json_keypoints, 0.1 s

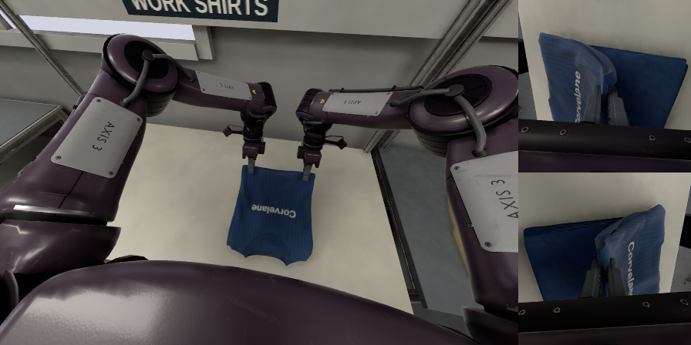R 521 -85 190, -36 -2 -93, -93 -3 36, 8. L 514 119 190, -35 -1 -94, 94 3 -35, 8. Base. Head 11 54. Camera 130 14 722, 57 11 -81, 19 -98 0
{"right": {"points": [563.6, -82.8, 302.0, 533.4, -84.2, 185.1, 507.7, -85.1, 195.0]}, "left": {"points": [556.6, 120.2, 302.6, 527.4, 119.5, 185.4, 501.4, 118.7, 195.2]}, "base": [0.0, 0.0, 0.000], "head": [0.191, 0.942]}

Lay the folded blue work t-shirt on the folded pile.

{"right": {"points": [575.8, -81.1, 294.1, 546.5, -82.2, 177.0, 522.7, -83.1, 185.8]}, "left": {"points": [568.7, 120.3, 295.5, 540.6, 119.9, 178.2, 516.2, 119.1, 186.9]}, "base": [0.0, 0.2, 0.000]}
